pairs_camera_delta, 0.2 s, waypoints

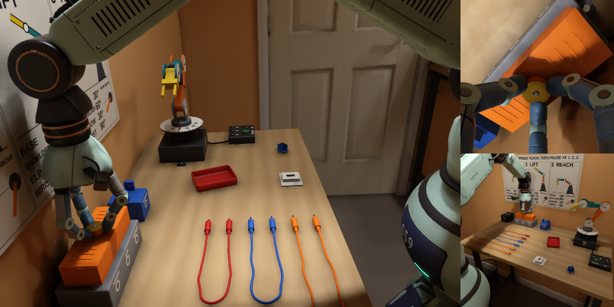R -217 114 558, 6 90 43, -97 14 -17, 19, tips 0 -19 145, 14 10 145, -14 9 144. Base. Camera 433, -6 -90 -43

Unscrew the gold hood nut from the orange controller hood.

position x=+0 y=+0 z=+0 grip=-12 thumb thumb_x=+0 thumb_y=+3 thumb_z=-1 index index_x=-3 index_y=-4 index_z=-1 middle middle_x=+2 middle_y=-3 middle_z=-2 | base forward=+0 left=+0 turn_left=+0.0
